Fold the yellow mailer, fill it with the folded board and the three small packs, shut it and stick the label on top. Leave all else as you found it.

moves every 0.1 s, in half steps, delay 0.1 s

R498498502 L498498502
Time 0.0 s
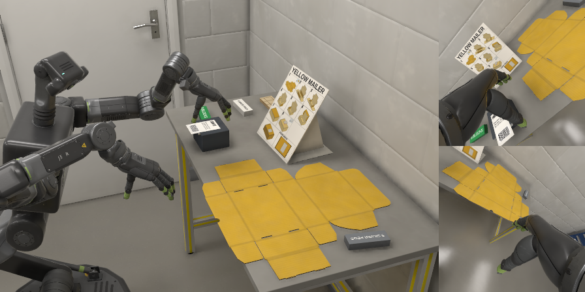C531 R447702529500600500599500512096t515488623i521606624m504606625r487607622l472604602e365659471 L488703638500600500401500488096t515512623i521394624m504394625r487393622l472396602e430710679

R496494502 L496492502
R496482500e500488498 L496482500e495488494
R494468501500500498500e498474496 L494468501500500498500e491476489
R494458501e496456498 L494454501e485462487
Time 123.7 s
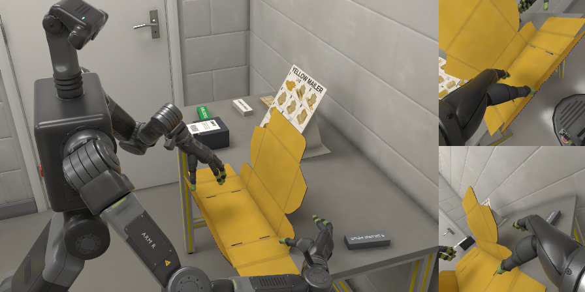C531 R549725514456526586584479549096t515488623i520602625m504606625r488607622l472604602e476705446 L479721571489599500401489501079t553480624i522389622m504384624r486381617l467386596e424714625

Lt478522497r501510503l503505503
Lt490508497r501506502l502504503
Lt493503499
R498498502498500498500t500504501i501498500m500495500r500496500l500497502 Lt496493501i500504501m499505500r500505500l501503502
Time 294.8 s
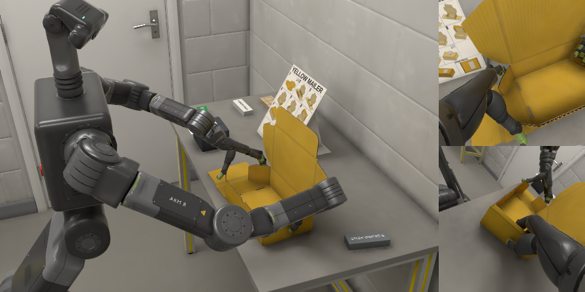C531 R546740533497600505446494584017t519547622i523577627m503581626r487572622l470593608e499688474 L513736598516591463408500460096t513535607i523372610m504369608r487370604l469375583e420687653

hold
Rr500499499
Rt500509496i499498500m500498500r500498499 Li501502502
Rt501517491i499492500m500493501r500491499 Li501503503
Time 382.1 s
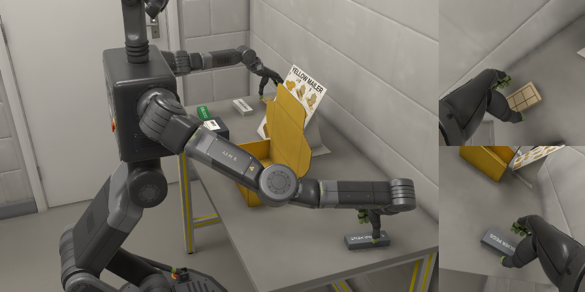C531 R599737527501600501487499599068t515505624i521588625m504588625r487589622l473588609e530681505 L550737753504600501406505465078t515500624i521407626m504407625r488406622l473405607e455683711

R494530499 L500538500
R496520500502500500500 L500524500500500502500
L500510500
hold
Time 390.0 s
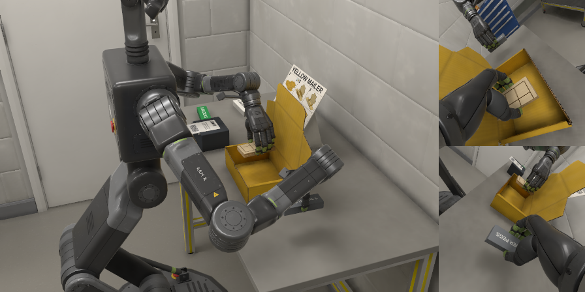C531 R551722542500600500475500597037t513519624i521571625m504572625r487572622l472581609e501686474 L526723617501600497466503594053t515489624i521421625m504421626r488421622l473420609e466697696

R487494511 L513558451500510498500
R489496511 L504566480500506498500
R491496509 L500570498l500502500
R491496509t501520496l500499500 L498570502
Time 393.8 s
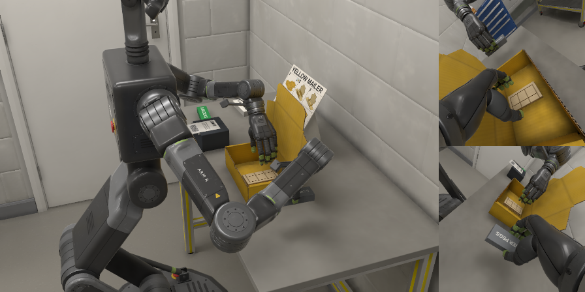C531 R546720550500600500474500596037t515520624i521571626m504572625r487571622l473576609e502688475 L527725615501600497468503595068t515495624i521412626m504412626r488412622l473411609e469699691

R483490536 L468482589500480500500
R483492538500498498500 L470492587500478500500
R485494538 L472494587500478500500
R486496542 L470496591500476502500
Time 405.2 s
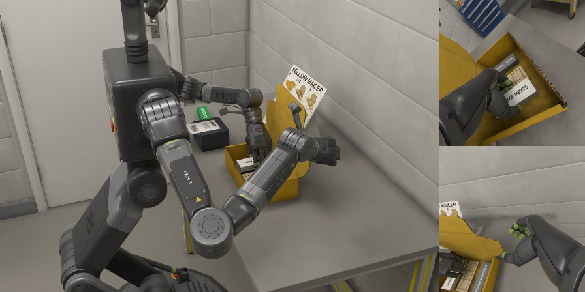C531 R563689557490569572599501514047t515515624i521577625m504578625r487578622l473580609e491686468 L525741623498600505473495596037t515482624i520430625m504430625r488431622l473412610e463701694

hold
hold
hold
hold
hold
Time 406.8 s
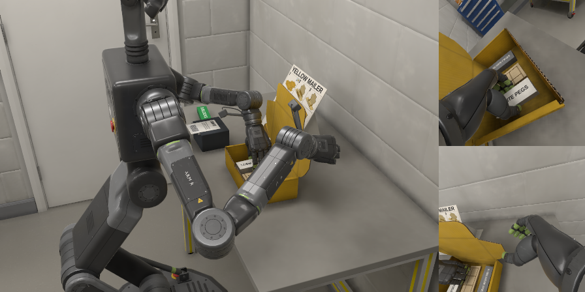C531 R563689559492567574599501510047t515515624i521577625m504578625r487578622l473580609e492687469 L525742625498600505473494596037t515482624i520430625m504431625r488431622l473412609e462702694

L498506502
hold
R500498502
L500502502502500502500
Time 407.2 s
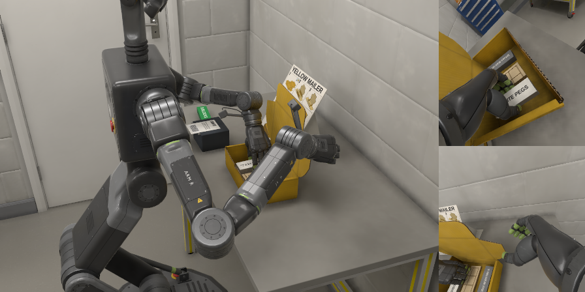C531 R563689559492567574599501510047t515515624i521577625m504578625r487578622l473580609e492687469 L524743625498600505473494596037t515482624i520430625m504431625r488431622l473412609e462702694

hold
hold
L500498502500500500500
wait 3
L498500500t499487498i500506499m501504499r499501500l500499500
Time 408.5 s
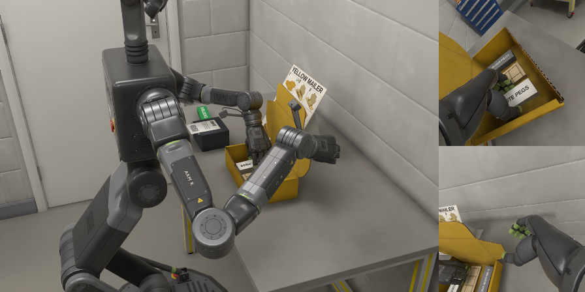C531 R563689559492567574599501510047t515515624i521577625m504578625r487578622l473580609e492687469 L525743625497600506473494596041t515485625i520428626m504429625r488429622l473410609e462702694

Lt500507500i500490500m500485501r500488500l500492497
Lt500503500m500485500l500495498
Li501497500m500489500l499497499
L500496502m500496500l499501500
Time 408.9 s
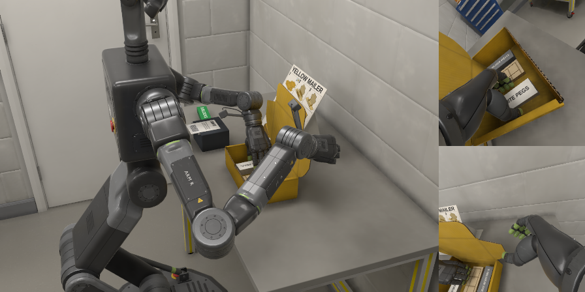C531 R563689559492567574599501510047t515515624i521577625m504578625r487578622l473580609e492687469 L524743625497600506473493596059t515491625i520418626m504415625r488417622l473403606e462702694

L502490500m500503500r499500500l500502501
L504476500m500505500l500503501
L502456498498500498500l500503501
L500436498498498496500m500502500l500504501
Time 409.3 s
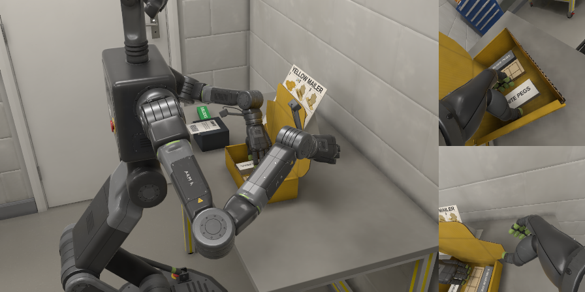C531 R563689559492567574599501510047t515515624i521577625m504578625r487578622l473580609e492687469 L525741624497600506473493596059t515490625i521417626m504414625r487416622l472405607e463701694

L498418498496498498500l500504502
L494416503496494498500m500501500
L491436513498488498500l500504501
L487460529498480500500l500504500
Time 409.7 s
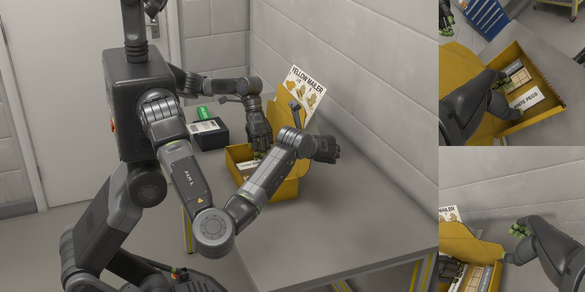C531 R563689559492567574599501510047t515515624i521577625m504578625r487578622l473580609e492687469 L525727624499600504471496596059t515490625i521417626m504416625r487416622l472410609e465697696

L481474552498476500500
L473482573496474500500l500501500
L463488592498472498500
L460492604498472498500
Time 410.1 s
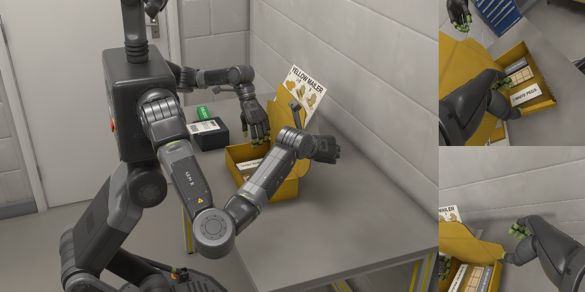C531 R563689559492567574599501510047t515515624i521577625m504578625r487578622l473580609e492687469 L521720633499600502457498590058t515490625i521417626m504417625r487416622l472414609e457694703

L460494606498474500500
L464496604498474500500
L465496594498472500500
L466496586500470498500
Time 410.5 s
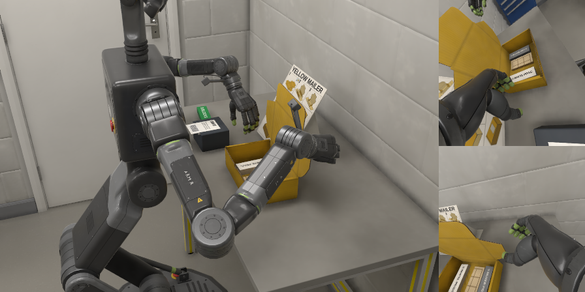C531 R563688559492567574599501510047t515515624i521577625m504578625r487578622l473580609e492687469 L513719654500600500440500580058t515490625i521417626m504417625r487416622l472414609e437685714

L467500579500468498500
L469502575500466500500
L469504575498466500500
L469504571500466498500
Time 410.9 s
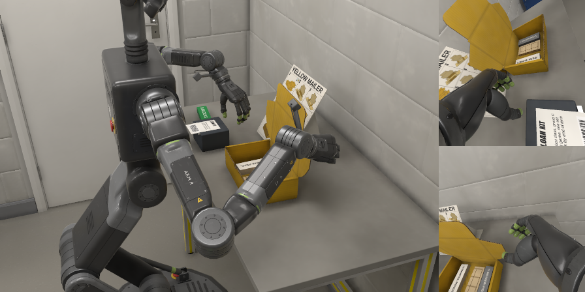C531 R563688559492567574599501510047t515515624i521577625m504578625r487578622l473580609e492687469 L506719670501600500424501565058t515490625i521417626m504417625r487416622l472414609e419671720

L467506571500466498500
L466506567500468500500
L469506571500466500500
L471506571500466498500
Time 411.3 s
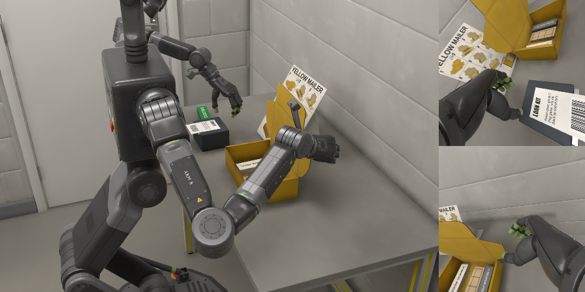C531 R563688560492567574599501510047t515515624i521577625m504578625r487578622l473580609e492687469 L500720684502600499411502546058t515490625i521417626m504417625r487416622l472414609e408649721

L467506571500466498500
L464508570498466500500
L464508570498466500500
L467512575500468500500
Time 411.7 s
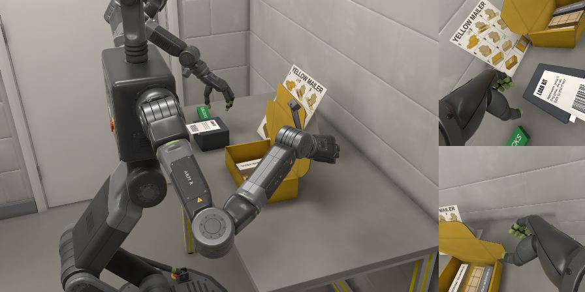C531 R563688560492567574599501510047t515515624i521577625m504578625r487578622l473580609e492687469 L493722699503600499403503523058t515490625i521417626m504417625r487416622l472414609e405631718

L464518584502470500500
L460528586500472500500
L458536586500472502500
L459540578500472502500e488516501
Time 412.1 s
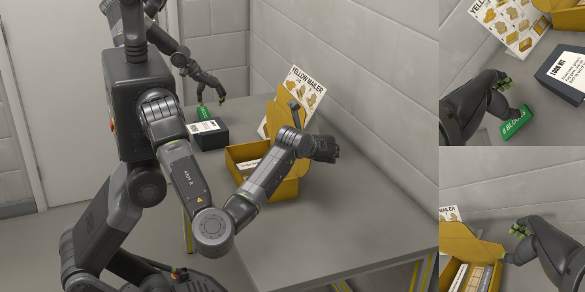C531 R563688560492567574599501510047t515515624i521577625m504578625r487578622l473580609e492687469 L485725714504600499400504502058t515490625i521417626m504417625r487416622l472414609e404624715

L473542557500476502500
L483544538500480500500
L492552523502486500500
L497556512502490500500
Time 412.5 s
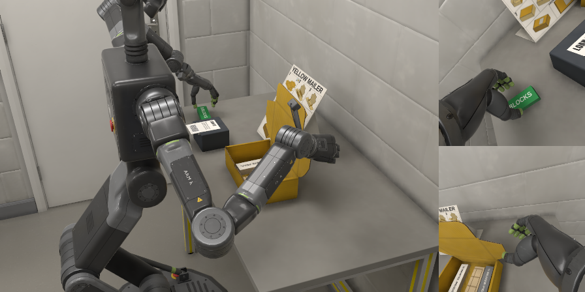C531 R563688560492567574599501510047t515515624i521577625m504578625r487578622l473580609e492687469 L478734726503600499401503485058t515490625i521417626m504417625r487416622l472414609e399631716

L501550506
L500534502500496502500
L500518500
hold
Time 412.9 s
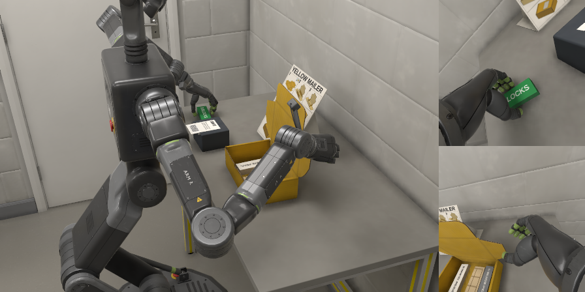C531 R563688560492567574599501510047t515515624i521577625m504578625r487578622l473580609e492687469 L477744728503600500402503480058t515490625i521417626m504417625r487416622l472414609e398641717

hold
hold
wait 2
L504500500
hold
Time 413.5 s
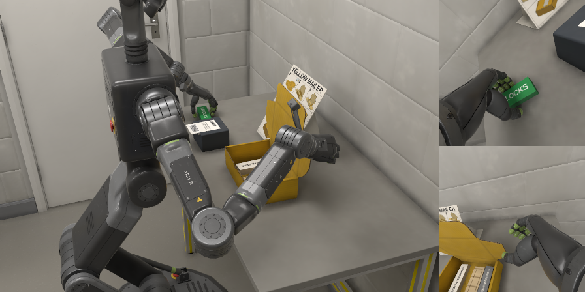C531 R563688560492567574599501510047t515515624i521577625m504578625r487578622l473580609e492687469 L477745728502600500402502480058t515490625i521417626m504417625r487416622l472414609e398642717

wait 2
L502496500t500497500i500504500m500504500r500504500l500504500
Lm500505500r500505500l500505500
Lt500497500i500504500m500505500r500505500l500504500
L500498498t500496500i500505500m500505500r500505500l500504500
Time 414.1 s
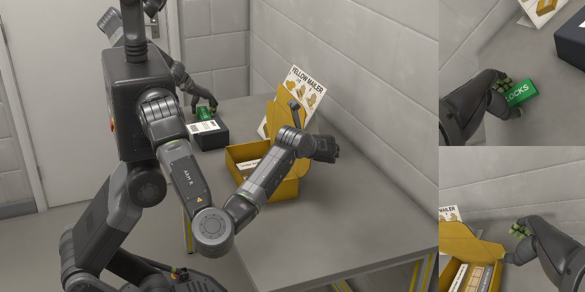C531 R563688560492567574599501510047t515515624i521577625m504578625r487578622l473580609e492687469 L478745728502600500402502480053t515488625i521420626m504420625r487419622l472418609e398642717

Lt500496500i500505500m500505500r500506500l500504500
Lt500496500i500506500m500505500r500506500l500504500
Lt500496500i500506500m500505500r500506500l500504500
Lt500495500i500506500m500505500r500506500l500504500
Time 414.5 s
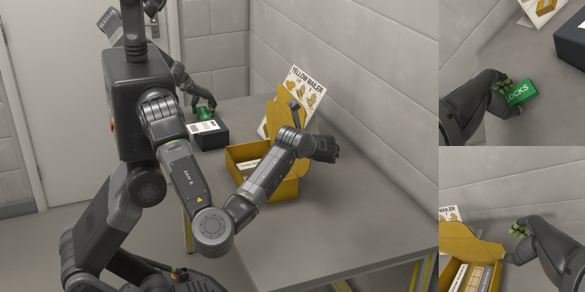C531 R563688560492567574599501510047t515515624i521577625m504578625r487578622l473580609e492687469 L477745728502600500402502480043t515484625i521426626m504426625r487426622l472423609e398642717

Lt500500499i500502500m500505500r500506500l500505500
Lt500495499i500503499m500501500r500502499l500506500
Lt500486498i500507498m500501499r501502499l500506500
Lt501478496i500510498m500502499r501503499
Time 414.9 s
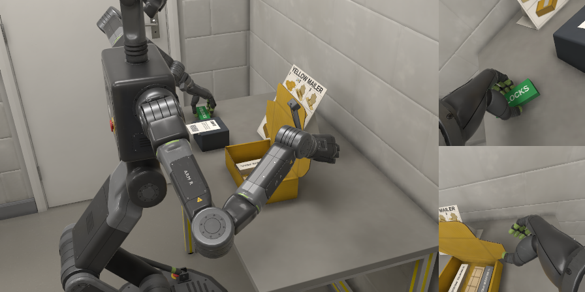C531 R563688560492567574599501510047t515515624i521577625m504578625r487578622l473580609e492687469 L477745728502600500402502480039t515484624i521430626m504430626r487431622l472429609e398642717

Lt501477495i499511497m500504498r500503499
Lt501477495i499512497m500506498r500503499l501502500
hold
L502494500t500478495i500513497
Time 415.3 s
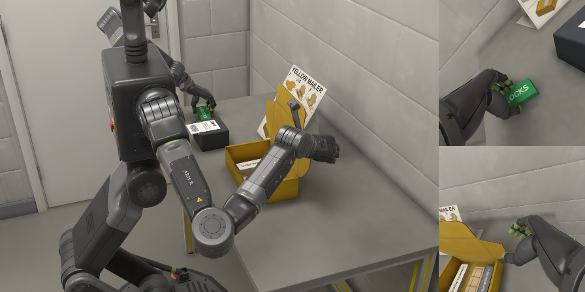C531 R563688560492567574599501510047t515515624i521577625m504578625r487578622l473580609e492687469 L477745728502600500402502480037t516481624i521430625m504430625r487431622l472433609e398642717

L502484500502502500500
L504466498
L508448495502504500500
L511442489500510500500
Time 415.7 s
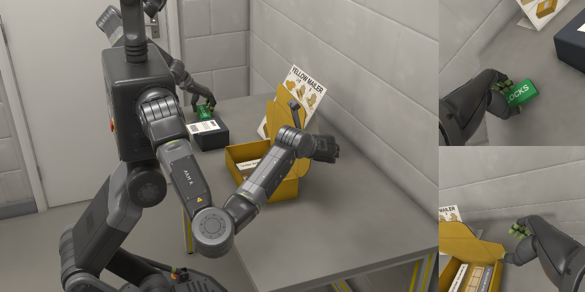C531 R563688560492567574599501510047t515515624i521577625m504578625r487578622l473580609e492687469 L478742728503600501402503480037t516482624i521430626m504430625r487431622l473434609e397640717

L513444485500514500500e512446495
L514450481500518498500e511454493
L519452470500524498500
L528452451500530498500
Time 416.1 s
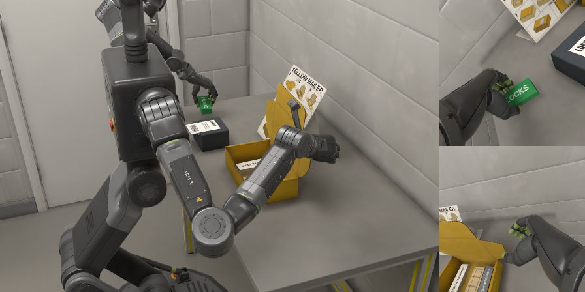C531 R563688560492567574599501510047t515515624i521577625m504578625r487578622l473580609e492687469 L480731726503600501401503489037t516482624i521430626m504430625r487431622l473434609e398630715

L534454436500534500500
L537462428500534500500
L541470424500536500500
L539480428500534500500
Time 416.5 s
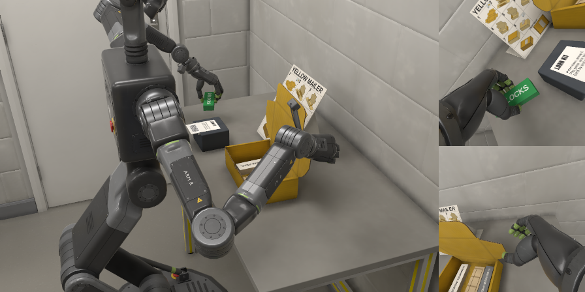C531 R563688560492567574599501510047t515515624i521577625m504578625r487578622l473580609e492687469 L486722715504600500401504511037t516482624i521430626m504430625r487431622l473434609e397630715

L540486430498534500500
L539490428498534500500
L539492428500534500500
L539494424500536500500
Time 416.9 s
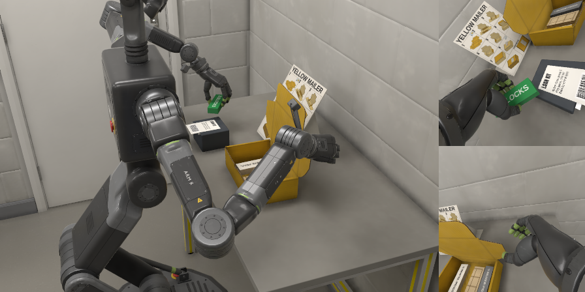C531 R563688560492567574599501510047t515515624i521577625m504578625r487578622l473580609e492687469 L494719700504600499406504534037t516482624i521430626m504430625r487431622l473434609e401638718

L539494420500536500500
L540494418500534502500
L538496418500534502500t499478495
L536496418500534500500
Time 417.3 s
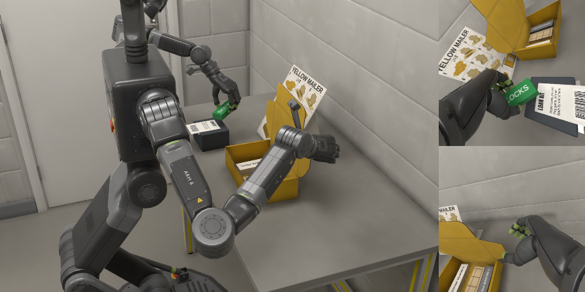C531 R563688560492567574599501510047t515515624i521577625m504578625r487578622l473580609e492687469 L502718684503600499417503556037t516482624i521430626m504430625r487431622l473434609e409652721

L534496416500534500500
L534498414500532500500
L534498414500528500500
L536500416500524500500
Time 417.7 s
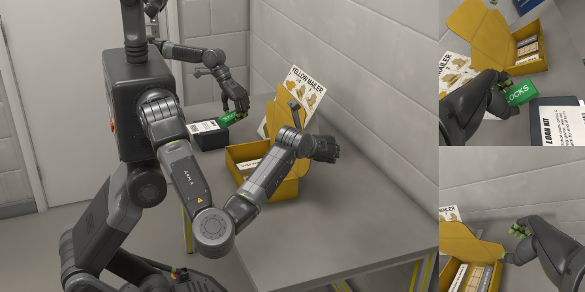C531 R563688560492567574599501510047t515515624i521577625m504578625r487578622l473580609e492687469 L509718667502600498433503574037t515482624i521430625m504430625r487430622l473434609e424669721

L536500414500522500500
L534500414500522500500
L532500415500524500500
L532500415500524500500
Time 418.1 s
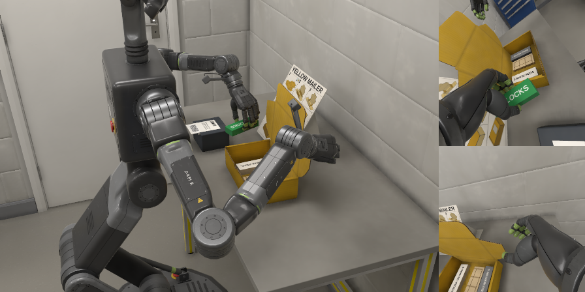C531 R563688559492567574599501510047t515515624i521577625m504578625r487578622l473580609e492687469 L516718650502600498446502584037t515482624i521430625m504430625r487430622l473434609e441681716

L532502413500522500500
L528502415500522500500
L528502415500520498500
L528504413498518498500e573514445
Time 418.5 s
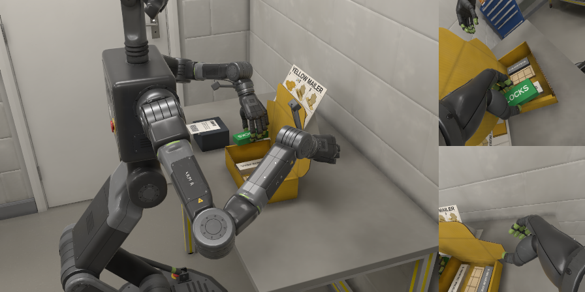C531 R563689559492567574599501510047t515515624i521577625m504578625r487578622l473580609e492687469 L523719632501600498460502592037t515482624i521430625m504430625r487430622l473434609e459688706

L528514409498514498500
L525526405498510498500
L519540422500508500500
L513550447500506500500
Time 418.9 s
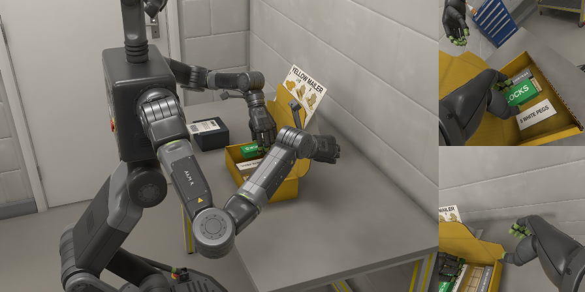C531 R563689559492567574599501510047t515515624i521577625m504578625r487578622l473580609e492687469 L529722614501600498470503595037t515482624i521430625m504430625r487430622l473434609e473692695

L507558473500504498500
L501568490498502498500
L498558500
L498544502
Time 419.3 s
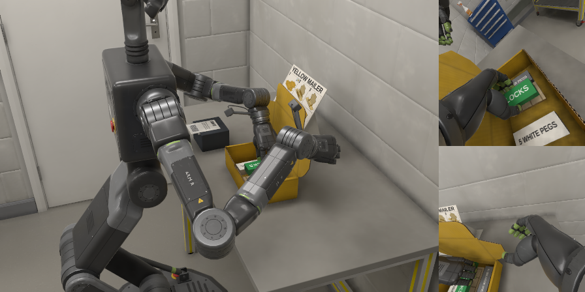C531 R563689559492567574599501510047t515515624i521577625m504578625r487578622l473580609e492687469 L531733606501600498473502596037t515482624i521430625m504430625r487430622l473434609e475697688

L498522502
L498510500
hold
hold
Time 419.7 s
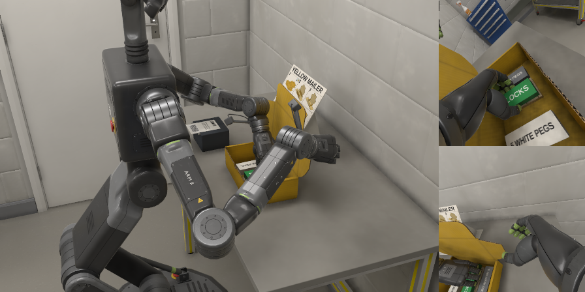C531 R563689559492567574599501510047t515515624i521577625m504578625r487578622l473580609e492687469 L531740606501600497473503596037t515482624i521430625m504430625r487430622l473434609e473700687

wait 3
L498498502
L496498504
hold
L498498502
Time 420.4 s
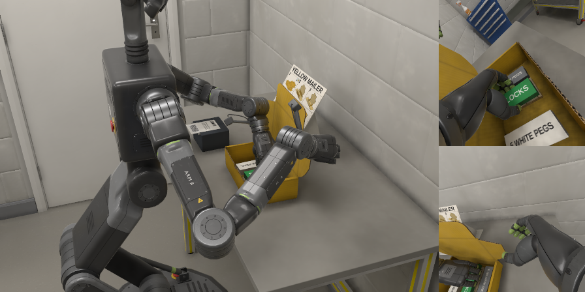C531 R563689559492567574599501510047t515515624i521577625m504578625r487578622l473580609e492687469 L531740606501600497473503596037t515482624i521430625m504430625r487430622l473434609e472700687

hold
Lt501479496m501505499r500503499
Lt500490499i500506499m500503500r500501500
Lt500501500i500499500m499500500r501500500
Lm500499500r500499500l500499500
Lt500501500i500498500m500498500r500498500l500498500
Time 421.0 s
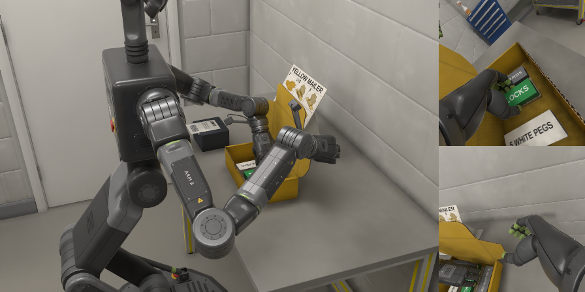C531 R563689559492567574599501510047t515515624i521577625m504578625r487578622l473580609e492687469 L530740606501600497473503596039t515483625i521429626m504430626r487430622l473434609e472700687

Lt500501500i500498500m500497500r500497500l500497500
Lt500503500i500497500m500497500r500496500l500496500
Li500495500m500495500r500494500l500491500
Lt500501500l500488500
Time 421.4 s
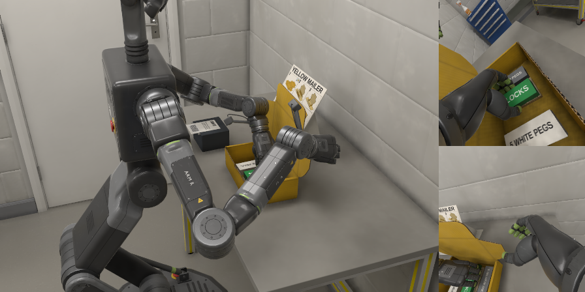C531 R563689559492567574599501510047t515515624i521577625m504578625r487578622l473580609e492687469 L530740606501600497473503596044t515485625i521427626m504426626r487426622l473431609e472700687

Lt500498500
hold
hold
hold
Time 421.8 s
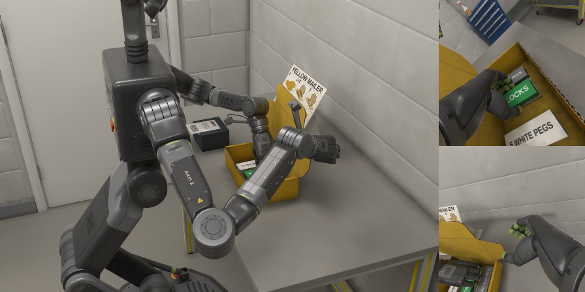C531 R563689559492567574599501510047t515515624i521577625m504578625r487578622l473580609e492687469 L530740606501600497473503596047t515484625i521423626m504422626r487422622l473420609e472700687

L498494500
L498484500502500500500
L498464502502500502500
L499446506502498502500
L492430523500494500500
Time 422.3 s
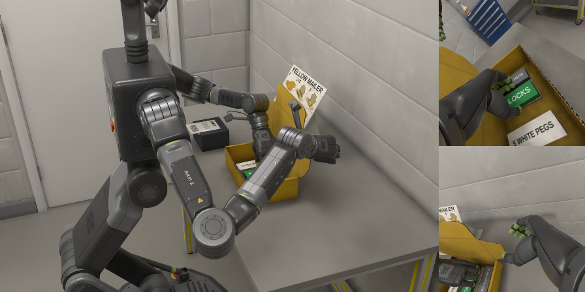C531 R563689559492567574599501510047t515515624i521577625m504578625r487578622l473580609e492687469 L530735606501600498473502596047t515484625i521423626m504422626r487422622l473419609e473699688

L482422546500490500500
L476430565498486502500
L473446571497480506500
L471460575495472511500
